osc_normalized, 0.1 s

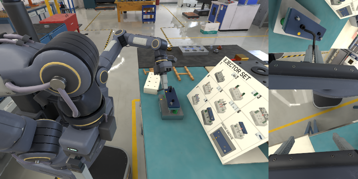R 302 -241 281, 0 0 -100, 0 100 0, 110. L 438 216 147, 24 -62 -75, 50 -58 64, 5. Base. Camera 424 -384 589, -19 76 -62, 97 22 -2

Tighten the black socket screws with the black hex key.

[-0.001, -0.003, 0.000, 0.000, 0.000, 0.000, -1.00, 0.009, -0.010, -0.002, 0.024, 0.023, 0.050, 1.00, 0.000, 0.000, 0.000]
